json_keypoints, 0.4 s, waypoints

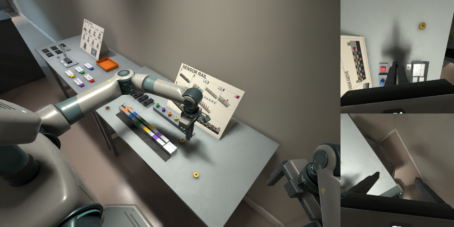R 525 -499 244, 0 0 -100, -65 -76 0, 128. L 621 -59 90, 2 0 -100, -99 -15 -1, 6. Base. Camera 174 -387 814, 48 51 -71, 71 -70 -1
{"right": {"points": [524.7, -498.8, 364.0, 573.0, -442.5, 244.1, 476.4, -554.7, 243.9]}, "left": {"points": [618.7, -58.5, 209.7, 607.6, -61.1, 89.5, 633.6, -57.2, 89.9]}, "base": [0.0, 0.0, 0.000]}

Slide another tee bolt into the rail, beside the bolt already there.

{"right": {"points": [524.9, -499.3, 363.6, 572.9, -442.6, 243.8, 476.6, -555.0, 243.4]}, "left": {"points": [530.2, -13.0, 216.3, 519.6, -13.4, 96.3, 539.9, -13.3, 96.3]}, "base": [0.1, 0.5, 0.000]}
